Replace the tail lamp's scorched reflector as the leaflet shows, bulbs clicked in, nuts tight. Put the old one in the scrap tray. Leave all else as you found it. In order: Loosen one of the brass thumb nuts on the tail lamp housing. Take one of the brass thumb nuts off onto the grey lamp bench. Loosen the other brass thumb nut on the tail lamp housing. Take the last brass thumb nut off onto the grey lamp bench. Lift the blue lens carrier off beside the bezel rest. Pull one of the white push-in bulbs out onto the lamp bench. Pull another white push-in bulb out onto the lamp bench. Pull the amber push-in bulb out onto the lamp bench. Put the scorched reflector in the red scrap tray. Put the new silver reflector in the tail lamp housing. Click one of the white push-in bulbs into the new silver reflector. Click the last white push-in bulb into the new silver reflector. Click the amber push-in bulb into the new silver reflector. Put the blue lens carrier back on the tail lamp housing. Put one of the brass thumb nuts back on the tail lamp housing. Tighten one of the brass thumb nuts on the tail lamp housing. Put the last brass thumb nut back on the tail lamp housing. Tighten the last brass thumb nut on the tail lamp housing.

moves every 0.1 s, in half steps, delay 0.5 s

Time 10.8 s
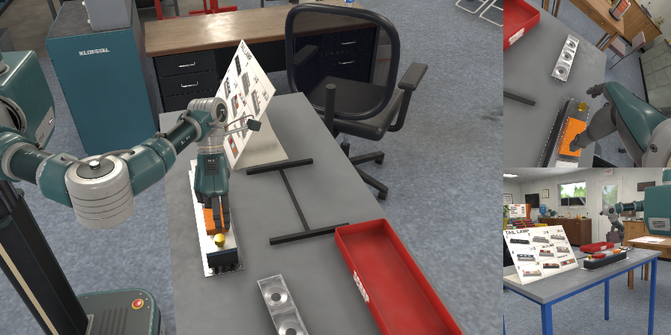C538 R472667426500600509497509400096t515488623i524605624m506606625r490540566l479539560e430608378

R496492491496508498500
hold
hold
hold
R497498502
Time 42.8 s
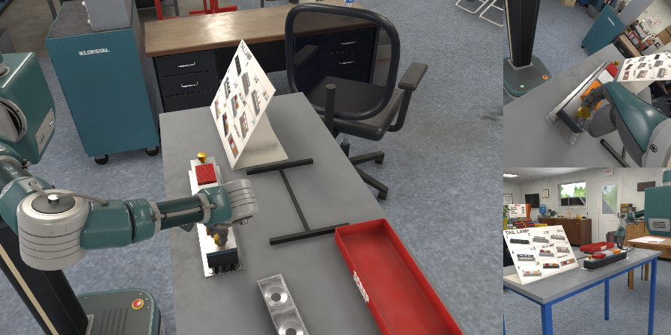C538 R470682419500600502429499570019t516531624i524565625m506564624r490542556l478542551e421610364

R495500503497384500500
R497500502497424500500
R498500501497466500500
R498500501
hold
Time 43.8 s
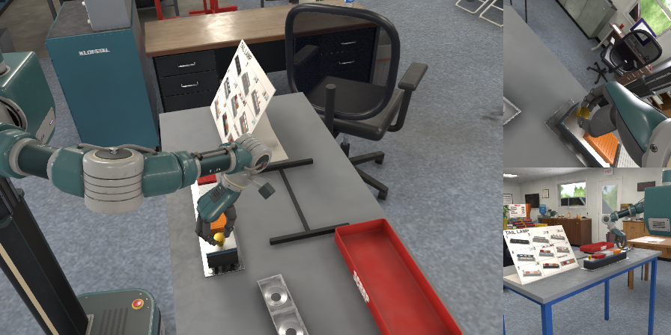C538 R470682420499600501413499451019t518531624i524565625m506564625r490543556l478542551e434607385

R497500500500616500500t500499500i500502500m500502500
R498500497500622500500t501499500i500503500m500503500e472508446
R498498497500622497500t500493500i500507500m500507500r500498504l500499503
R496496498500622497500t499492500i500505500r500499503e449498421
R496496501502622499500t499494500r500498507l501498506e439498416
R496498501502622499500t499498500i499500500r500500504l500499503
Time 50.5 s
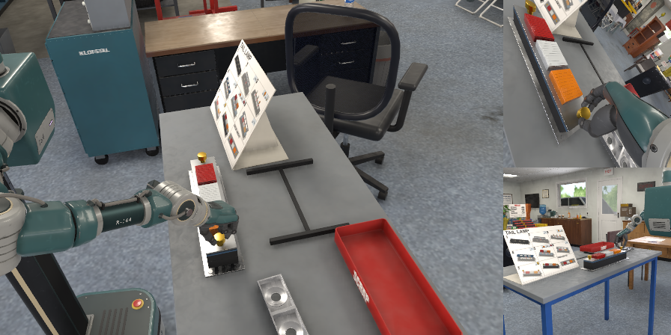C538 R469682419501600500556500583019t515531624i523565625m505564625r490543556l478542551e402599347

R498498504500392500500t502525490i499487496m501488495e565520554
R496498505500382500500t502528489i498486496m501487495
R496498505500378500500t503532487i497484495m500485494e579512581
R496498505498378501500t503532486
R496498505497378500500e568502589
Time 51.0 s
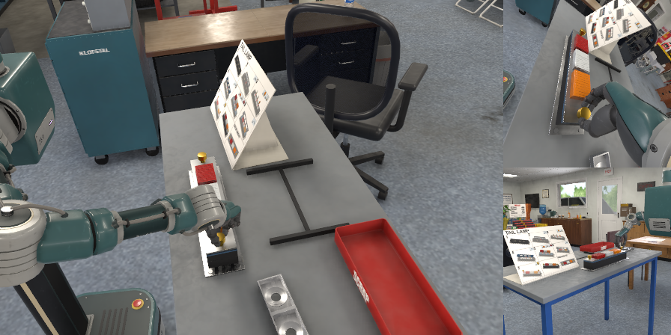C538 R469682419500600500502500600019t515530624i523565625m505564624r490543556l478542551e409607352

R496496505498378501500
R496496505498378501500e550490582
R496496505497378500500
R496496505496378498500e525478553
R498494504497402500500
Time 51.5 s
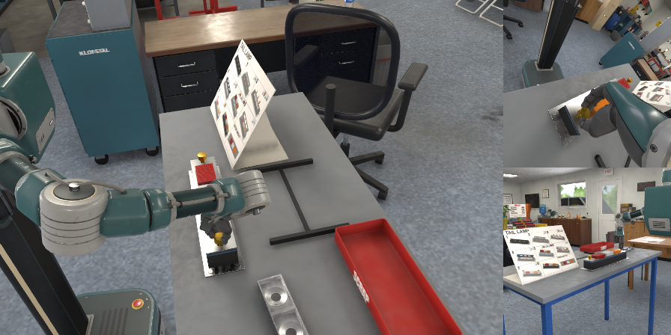C538 R470682419500600501416500554019t515530624i523564625m506564625r490543556l478542551e426609371

R498490504497446500500t503531487i498485495
R498484501
R498480501t503530488m499486494
R498480501
Rt502525490i498487496m500488495
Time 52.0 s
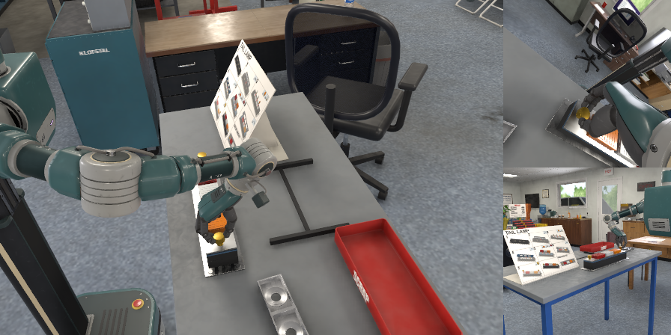C538 R469682420499600501409500458019t515531624i523565625m506564625r490543556l478542551e434605385

Rt501519494i498491497m500491496
Rt502520493i498490497m500490496
R498498501t502523491i498488496m500489495
R498496501t503530488i498485495m500486494
R500484503t503531487i498484494m499485493
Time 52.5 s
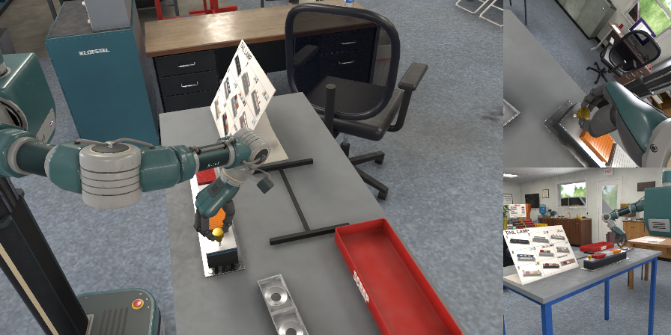C538 R469678420499600501413500452019t515531624i524565625m506565625r490543556l478542551e434604385

R505472504500504500500i497484494
R512472506500526500500t504531486
R519482506500552500500e504504509
R526494509500574500500e504512509
R534498510500584500500e504520509
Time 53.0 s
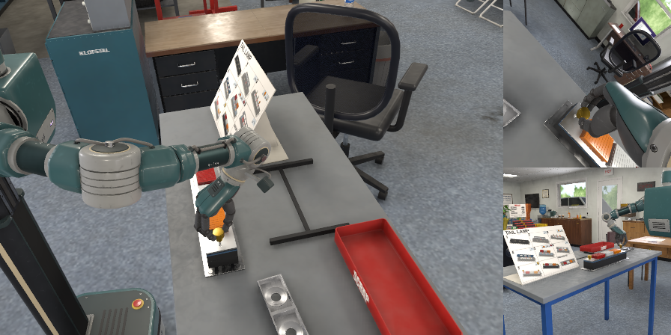C538 R470678420500600500412500452019t514531624i524565625m506565625r490543556l478542551e434603385

R535500512500588500500e505524507
R537500511500590500500e502522499
R537500511500590500500e497516492
R535502512500588497500e496514483
R532504511500588497500e489510471
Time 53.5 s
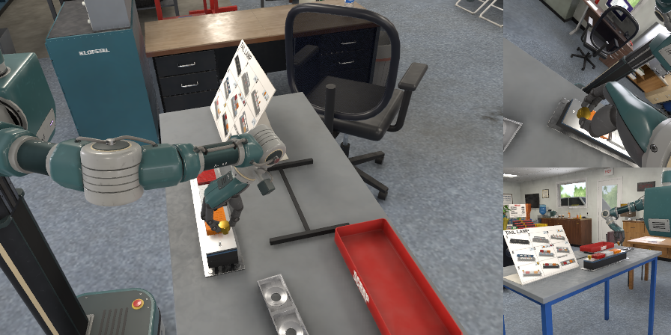C538 R477674422499600500400499503019t514531623i523565625m505565625r490543556l478542551e435604386

R529506509500586497500
R525516507502570499500
R520530508502550499500
R513558508499526498500
R506578505e509542520
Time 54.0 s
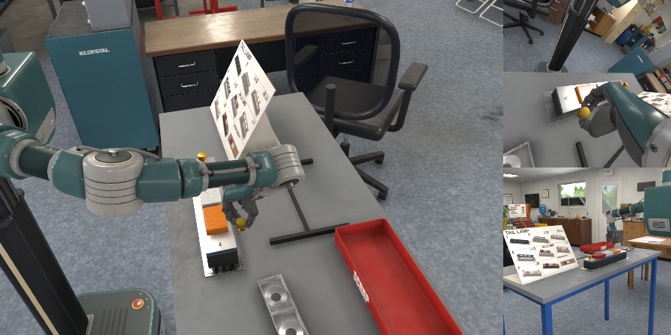C538 R486675424500600500425500566019t514531623i523565625m505565625r490543556l478542551e433608383

R500584503e512544528
R498572501e508542526
R497554502502500499500e505534521
R495538503
R497518502
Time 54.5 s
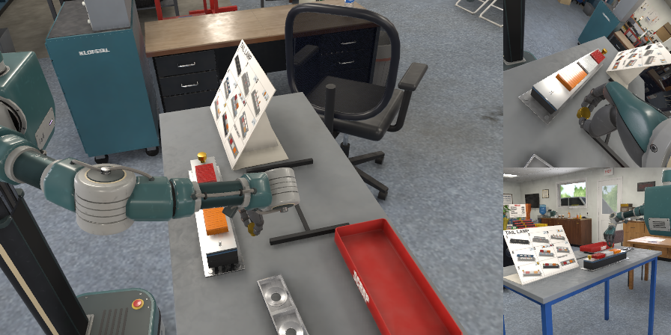C538 R491688425499600500456500590019t514531623i523565625m505565625r490543556l478542551e432614380

hold
hold
Rt503523491i498487496m500488495
Rt501508498i499496499m500496499
Rt500499500i500501500m500501500
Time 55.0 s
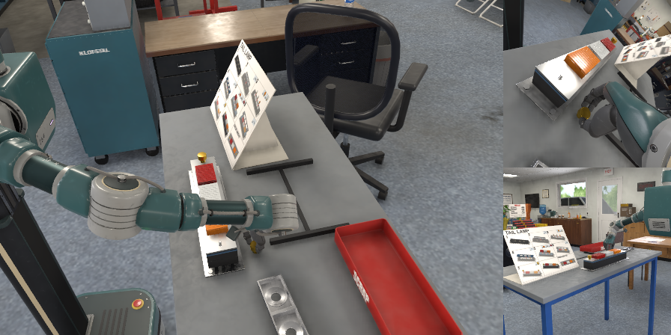C538 R491699425500600501456499590019t514531623i523565625m505565625r490543556l478542551e432621384

Rt500499500i500501500
Rt500499500i500502500m500502500
Rt500499500i500502500m500502500
Rt500494500i500506500m500506500r500499501l500499501
Rt500486500i500511500m501511500r500500503
Rt500489500i500508500m501509500r500499505l500498505
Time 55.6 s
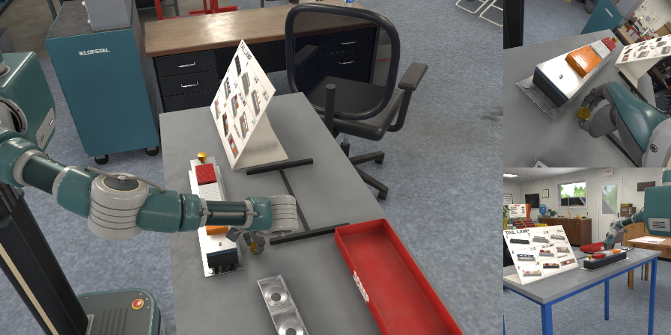C538 R491699425500600501455499590023t515529624i523567625m505566625r490543556l478542551e432621384

Ri500504500r500497505
Rm501501500r500498505
Rr500500503l501499503
R497496502r500501503l501499503
R496478501r500500502
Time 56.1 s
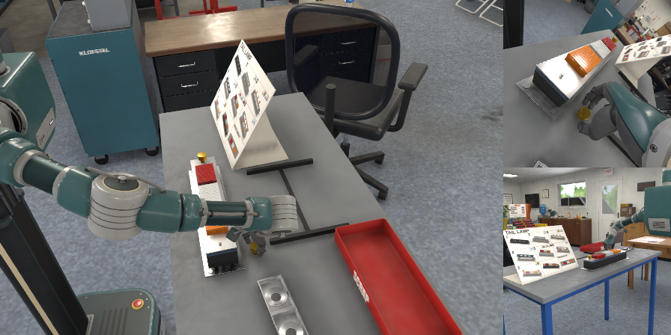C538 R491699425500600501455499590045t514517624i524577625m506577625r490542560l478540554e432621384

R497454500l500500502
R498432501r500499501
R497420502
R497416502e499456488
R497418502500502500500
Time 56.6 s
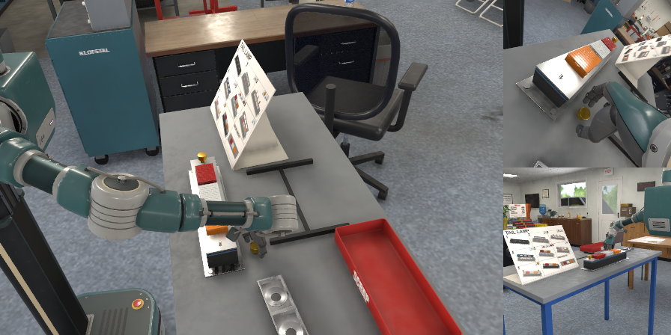C538 R491698425500600501455499589046t514516624i524577625m506577625r490541565l479538558e432620384

R492432513500512500500
R486448525500528500500
R476470546498554501500
R469486563500574500500e462468446
R463498572500586500500e465460454
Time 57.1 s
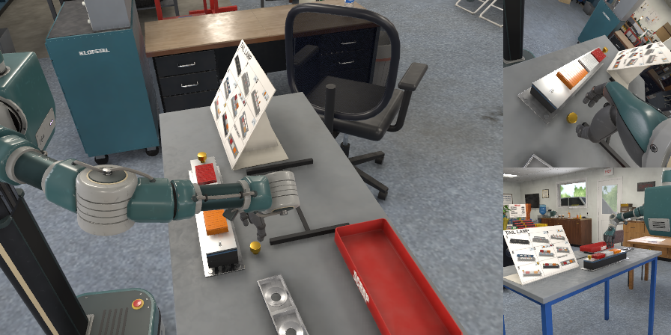C538 R491677425500600501456499590046t514516624i524577625m506577625r490540566l478539559e431610379

R463498572499588498500e471446469
R468498566500576497500e484440492
R474498557500564497500e498432514
R477498551502556499500e506416537
R478498542502546499500
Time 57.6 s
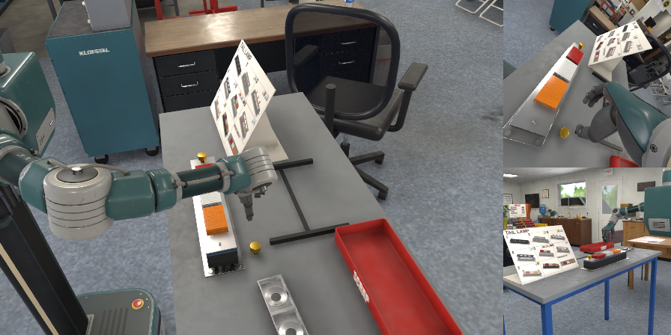C538 R485672436500600500502500600046t514516624i524577625m506577625r490540566l478539559e424602368

R481500533502536499500
R486500525500530500500e510428566
R486498522500530500500e507452551
R486498525500530500500e506488523
R486500525500528500500e507518495
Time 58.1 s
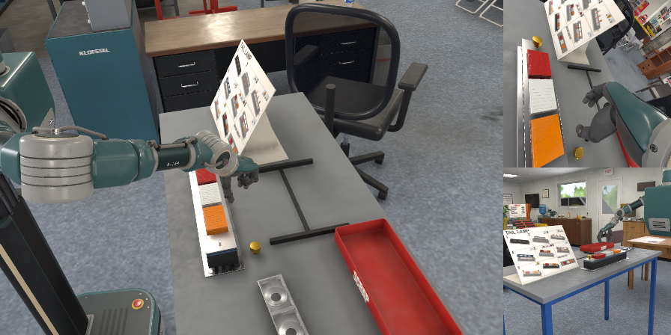C538 R479672450501600500554500584046t514516624i524577625m506577625r490540566l478539559e423582373

R483500531500536500500e513550481
R477500548500556500500e526582484
R472498564502576499500e539578521
R467496575502588499500e549546573
R465494579500590497500e550516614
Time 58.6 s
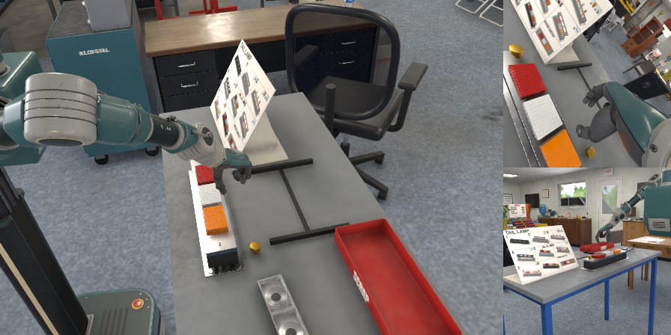C538 R476672456500600500574500567046t514516624i524577625m506577625r490540566l478539559e425573382

R462496578499590498500e545510634
R461500576500588500500e535514644
R461500574500590500500e523518645
R461500574498590501500e512526643
R461498574498590501500e503536637
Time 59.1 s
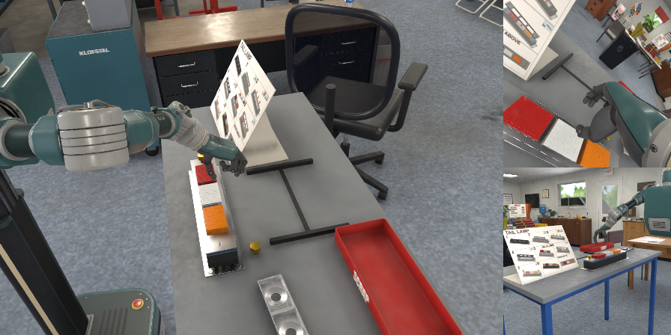C538 R469671470500600500599500513046t514516624i524577625m506577625r490540566l478539559e434586392

R461500576500588500500e497560622
R461500576500588500500e493596608
R462502571500586503500e485600596
R467500560500578503500e477560592
R475500547500560500500e475516576
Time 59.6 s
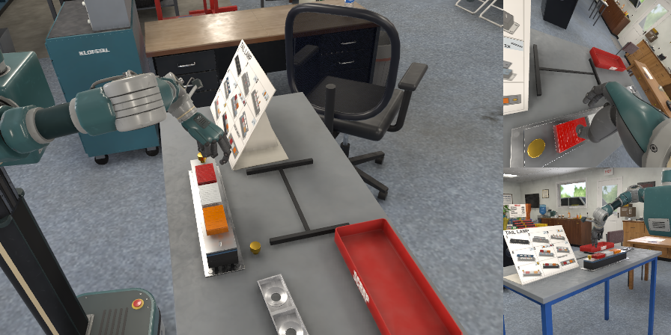C538 R460671488500600500580500441046t514516624i524577625m506577625r490540566l478539559e439592427

R485498528499534498500
hold
R499500498
hold
hold
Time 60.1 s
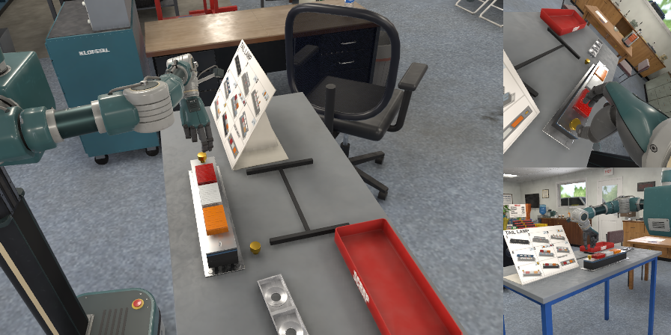C538 R452671504499600499525500403046t514516624i524577625m506577625r490540566l478539559e435608450

hold
hold
R499500498
hold
hold
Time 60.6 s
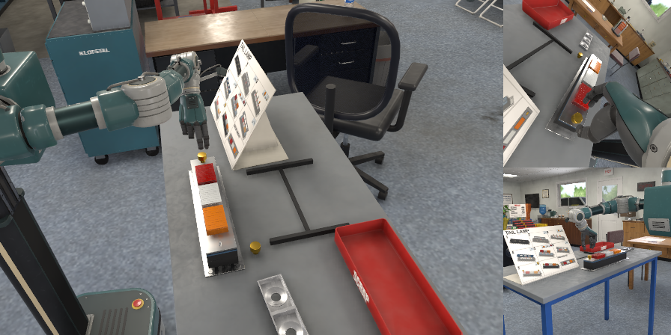C538 R452671506500600499520499402046t514516624i524577625m506577625r490540566l478539559e434608453

R497500500
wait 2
R493512497
R488530496502500499500
R485542496e501540494
R488544496e499544496
R490540497
R496536498
R497522500e497524502
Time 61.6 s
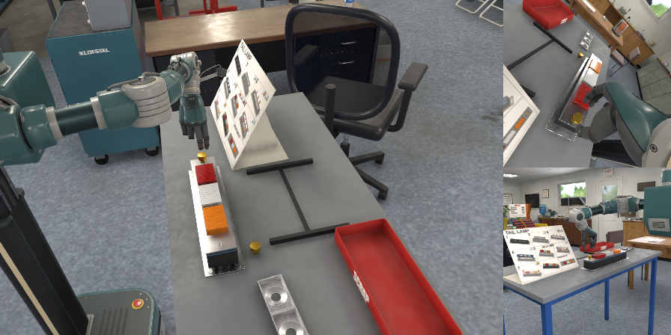C538 R451673505500600499520499402046t514516624i524577625m506577625r490540566l478539559e434609452

R497510500
hold
Rt501501500i500499500m500499500
Rt501506500i500494500m500494500
Rt500512500i500488500m500488500
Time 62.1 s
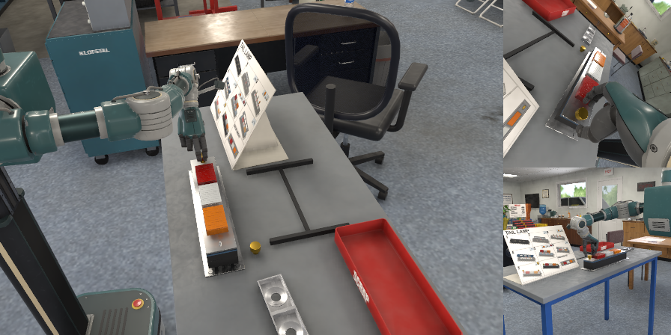C538 R450683505500600500520500402046t514516624i524577625m506577625r490540566l478539559e434617452

Ri500488500m500488500
Rt500510500i500495500m500495500
Rt500502501i500501500
Rt500499501m500501500
Rt501506498i499493498m500494498
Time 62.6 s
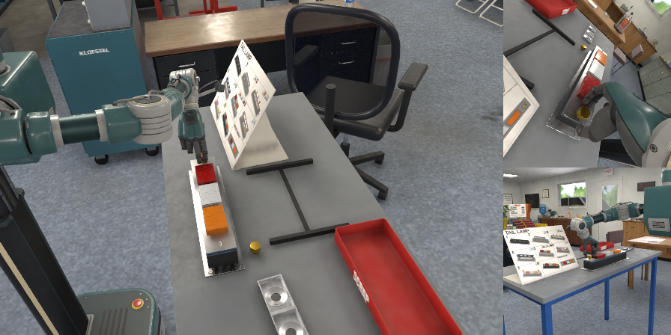C538 R449683505500600500520500402036t515521624i524572625m506571625r490540566l478539559e434618451

Rt502520493i498486497m499488496r500500497l501501498
Rt504531486i498481494m499482492
Rt504530487i498482494r500500497l501501497
Rt504531487i498481494m499483493r500500497
Rr500500497l500500498
Rr500500497l500500498
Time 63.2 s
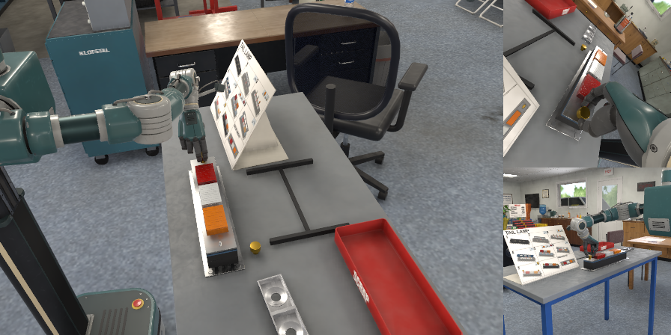C538 R450684504500600500520500402020t515530624i523566625m506565625r490540564l479539558e434618451

Rt504530487m500485493r500500497l500500498
Rt503528489i496483494m501487494l500501498
Rt503525491i496485495m501488495r500501497l500501498
Rt503523491i497485495m501489495l500501498
R498500501500486500500t502521493i498486496m500490496l500501498e501506492
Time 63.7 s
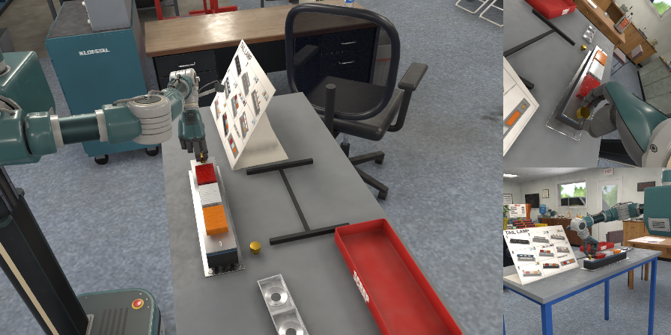C538 R449683504500600500520500402018t515530624i525565626m505563625r490540560l479540554e434618451

R500500500500444500500t502520493r499501499e509510471
R500500500501404502500e516516447
R500500500501382502500i497487496r499502499e520520427
R498500501500378500500t502522492i497486495e520522413
R498500501502378499500t503524491i497485495m500489495
R498500501502378499500t503526491m500488495
